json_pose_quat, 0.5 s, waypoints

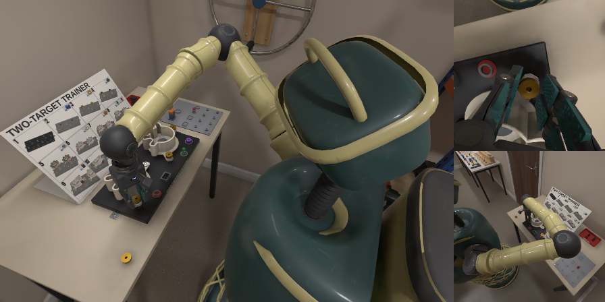R 516 72 80, 0 0 -100, 29 96 0, 30. Base. Camera 101 324 737, 31 -64 -70, -85 -51 9
{"arm": {"position": [0.516, 0.072, 0.080], "rotation": [0.000, -0.147, -0.989, -0.001], "gripper": 0.030}, "base": [0.000, 0.000, 0.000]}

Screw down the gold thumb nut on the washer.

{"arm": {"position": [0.517, 0.071, 0.080], "rotation": [0.001, 0.344, -0.939, -0.001]}}
